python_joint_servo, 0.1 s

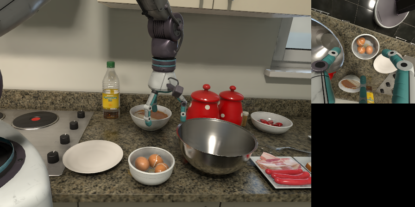R joints -7 45 89 44 -116, 484 50 223, 4 0 -100, -53 85 -2, 92, tips 0 -58 124, 43 25 123, -43 25 123. Torso joints 855. Camera 55 -292 458, 71 61 -35, 66 -75 6
arm.servo_j([-0.115, 0.783, 1.549, 0.772, -2.017])
arm.gripper.move(0.092)
arm.move_thumb(0.000, -0.058, 0.124)
arm.move_index(0.043, 0.025, 0.123)
arm.move_middle(-0.043, 0.025, 0.123)
torso.move(0.855)

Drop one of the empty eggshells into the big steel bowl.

arm.servo_j([-0.145, 0.857, 1.538, 0.698, -2.075])
arm.gripper.move(0.086)
arm.move_thumb(0.000, -0.059, 0.124)
arm.move_index(0.038, 0.022, 0.123)
arm.move_middle(-0.038, 0.022, 0.123)
